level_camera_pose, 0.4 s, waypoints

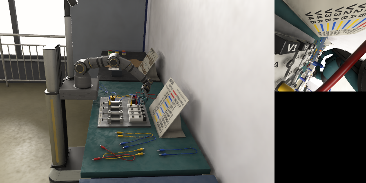R 49 723 1512, -72 43 -54, 60 0 -80, 2, tips 16 28 90, 20 46 92, 5 38 52. Base. Camera 832, 2 39 92, 100 -6 0
R512681628428543446560500420002t500500500i500500500m500500500 B500500500

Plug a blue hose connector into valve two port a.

R512683627425537445559500419000t501510496i498492494
